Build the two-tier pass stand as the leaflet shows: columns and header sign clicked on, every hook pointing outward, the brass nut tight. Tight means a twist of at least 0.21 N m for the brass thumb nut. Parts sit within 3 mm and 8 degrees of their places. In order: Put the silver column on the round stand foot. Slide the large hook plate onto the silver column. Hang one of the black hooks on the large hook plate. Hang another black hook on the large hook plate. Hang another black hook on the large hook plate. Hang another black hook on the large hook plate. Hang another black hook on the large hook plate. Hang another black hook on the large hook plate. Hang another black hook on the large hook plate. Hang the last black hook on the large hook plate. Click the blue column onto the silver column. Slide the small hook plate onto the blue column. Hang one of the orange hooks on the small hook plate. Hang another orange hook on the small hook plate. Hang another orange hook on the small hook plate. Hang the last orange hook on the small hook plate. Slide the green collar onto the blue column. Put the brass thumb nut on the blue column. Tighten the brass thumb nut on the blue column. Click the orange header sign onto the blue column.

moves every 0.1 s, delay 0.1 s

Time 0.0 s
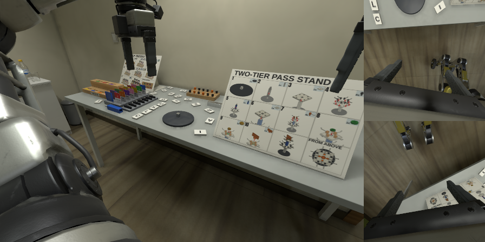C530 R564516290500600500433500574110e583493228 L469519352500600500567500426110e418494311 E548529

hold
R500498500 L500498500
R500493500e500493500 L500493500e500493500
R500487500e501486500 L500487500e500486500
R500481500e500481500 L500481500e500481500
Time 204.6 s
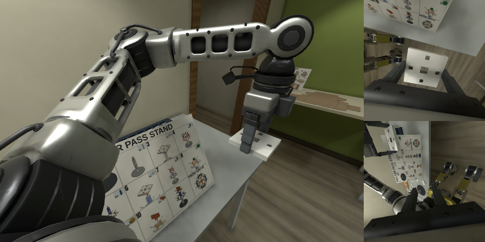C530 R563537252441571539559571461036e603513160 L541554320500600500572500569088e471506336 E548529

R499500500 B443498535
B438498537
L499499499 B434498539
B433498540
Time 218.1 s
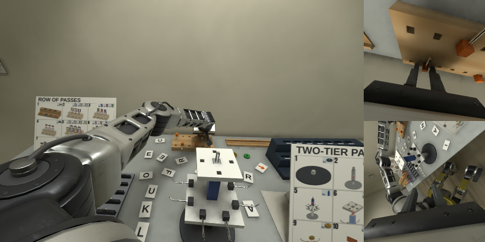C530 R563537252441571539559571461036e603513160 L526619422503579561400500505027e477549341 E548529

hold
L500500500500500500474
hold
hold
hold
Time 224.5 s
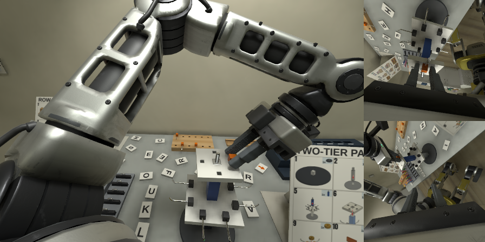C530 R563538252441571539559571461036e603513160 L524556308439579503495500400026e490492322 E548529

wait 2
L500494500
L501488502499501499500e496494496
L507484508496505496500
L513484515492510492500
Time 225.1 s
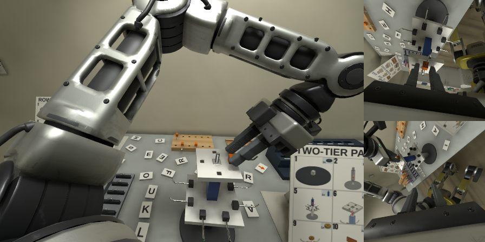C530 R564537252441571539559571461036e603513160 L524554308439579503495499400026e489491322 E548529

L521491527487516487500
L527501538484522482500e489516517
L528512545486525480500e489519519
L525521547489525481500e489522519
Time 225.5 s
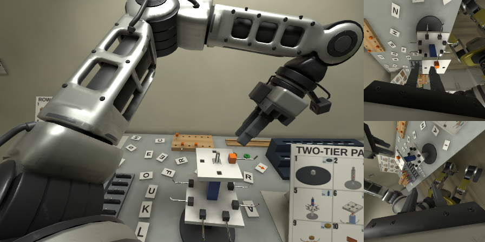C530 R564537252441571539559571461036e603513160 L532550319455589500471485405026e485494326 E548529

L520527548493524483500e489524518
L516531548496523484500e488523516
L510532549499523486500
L504532550501522488500
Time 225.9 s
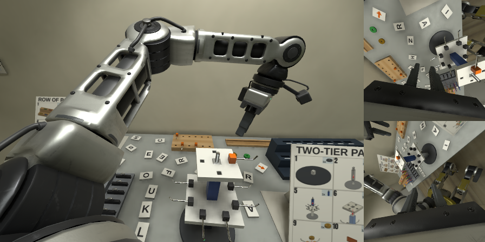C530 R564537252441571539559571461036e603513160 L541560340480598499436486424026e481504334 E548529

L499531550503521490500
L494530550505520492500
L490530549507520494500e484516508
L486531548508519496500
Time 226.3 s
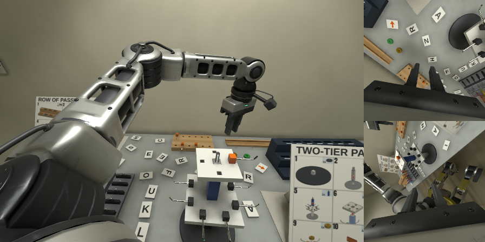C530 R564537252441571539559571461036e603513160 L541574361495600506415499448026e474514339 E548529

L481532546509518498500
L478534543509517500500
L476536540509516501500
L475537537508515502500e487515503
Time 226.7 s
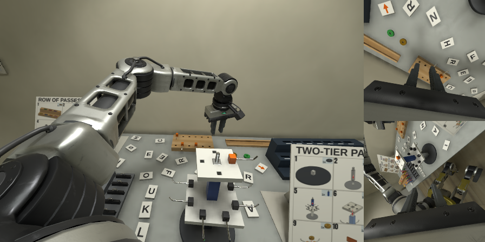C530 R564537252441571539559571461036e603513160 L533588381501598518404506474026e467522342 E548529

L472537535508514504500e489514502
L472536532508514504500e490515502
L476535525507511504500e493517502
L482531519506508503500e493519501
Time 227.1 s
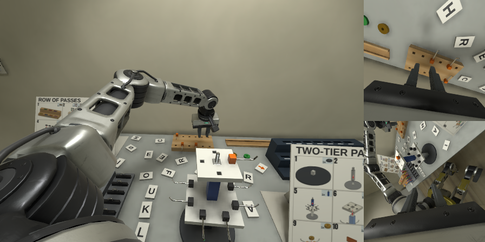C530 R564537252441571539559571461036e603513160 L521604396502596529400503496026e462528343 E548529

L490523510503504502500e498516501
L495515504501502501500
L500507501
hold
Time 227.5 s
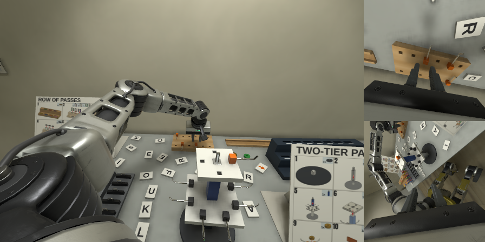C530 R564537252441571539559571461036e603513160 L516614402501594534400500504026e461535344 E548529

hold
L501500499
hold
hold
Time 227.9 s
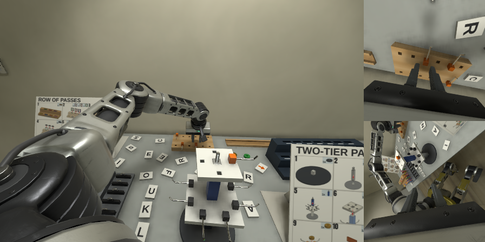C530 R564537252441571539559571461036e603513160 L516615402501594534400500504026e462535344 E548529

hold
L500503500
L499506500
L499510499
L500511499
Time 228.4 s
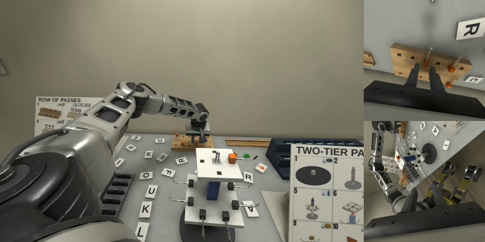C530 R563537252441571539559571461036e603513160 L516616402501594534400500504026e462536344 E548529

L500510500
L500508500
hold
hold
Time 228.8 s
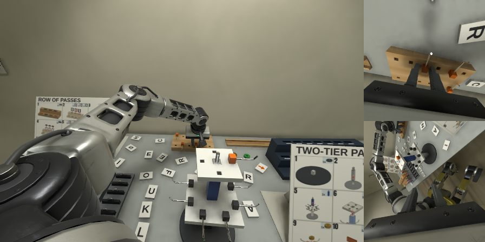C530 R564537252441571539559571461036e603513160 L516620401501594534400500504026e463538344 E548529

hold
L500500500500500500474
hold
hold
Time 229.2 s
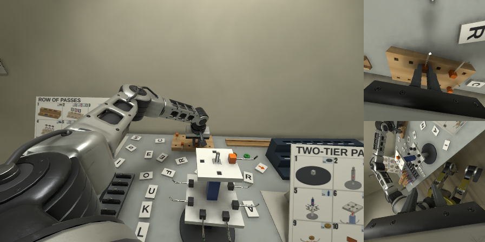C530 R564537252441571539559571461036e603513160 L516620401501594534400500504013e463538344 E548529

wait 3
L500495500
L499488499
L498477497
L497470492
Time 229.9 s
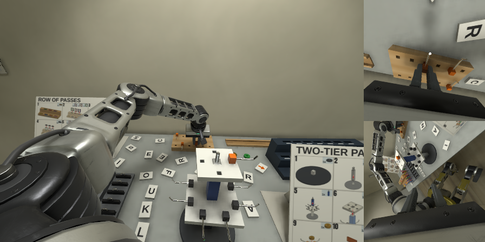C530 R564537252441571539559571461036e603513160 L516617401501594534400500504013e462537344 E548529

L494465482
L489463473e469479495
L487462466
L486463462
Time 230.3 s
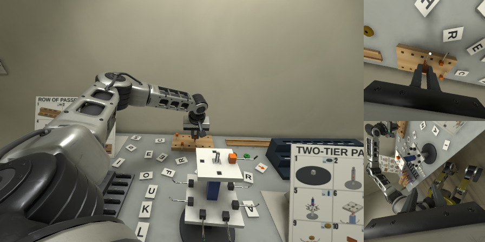C530 R564537252441571539559571461036e603513160 L512601392502594535400500504013e452529342 E548529

L487463460
L488463460
L489463459
L490463459
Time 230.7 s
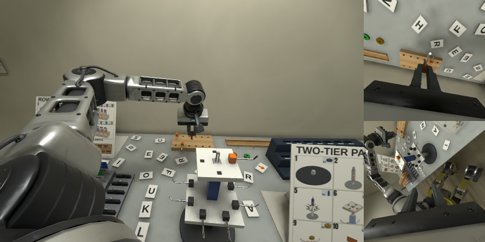C530 R564537252441571539559571461036e603513160 L507585375502594535400500504013e438526339 E548529

L492463458
L493463457
L494464457
L496465456e500485497
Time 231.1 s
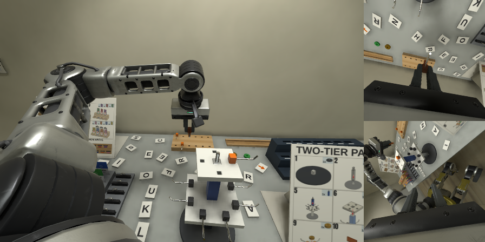C530 R564537252441571539559571461036e603513160 L504568357502594535400500504013e431524336 E548529

L498465455
L500466454
L503469453
L506472452
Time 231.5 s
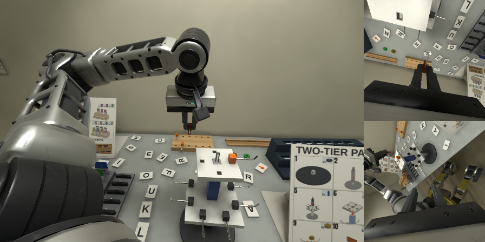C530 R563537252441571539559571461036e603513160 L503554338502594535400500504013e433517335 E548529

L510476450e525466496
L514480449e531462493
L520488450e538463492
L523498453e541467490
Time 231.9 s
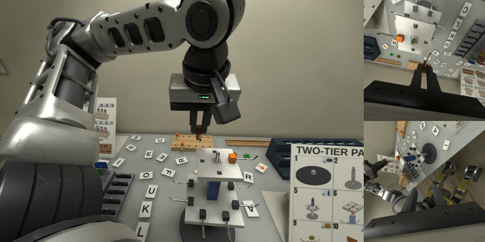C530 R563537252441571539559571461036e603513160 L508544317501594535400500504013e443504333 E548529

L521508462e537476491
L517515472e530486494
L510516484e520495498
L505512494e509500501
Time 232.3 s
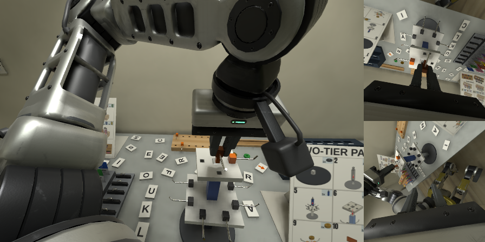C530 R563537252441571539559571461036e603513160 L516548302501594535400500504013e459493329 E548529

L502507499e502500501
L500503500499501500500e500501501
hold
L500500500500500500500
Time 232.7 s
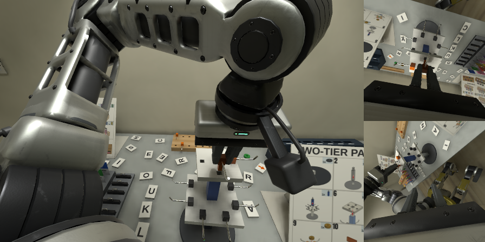C530 R564537252441571539559571461036e603513160 L517550302502594534400500505013e461493330 E548529

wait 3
L500500499
L500501498500499500500
L500501498
L500501499
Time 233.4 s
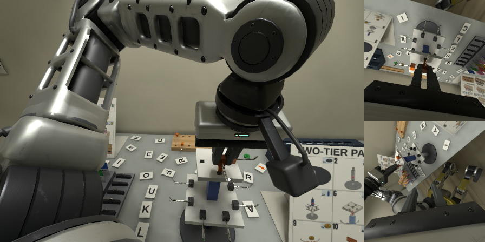C530 R564537252441571539559571461036e603513160 L517551301501594534400500504013e462493330 E548529

L500503500
L500505500
L500506500
L500506500
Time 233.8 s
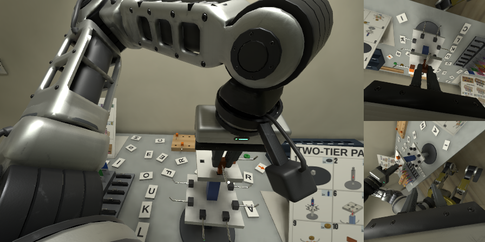C530 R564537252441571539559571461036e603513160 L517552301501594534400500504013e462493330 E548529

L500504500
hold
hold
L500505500
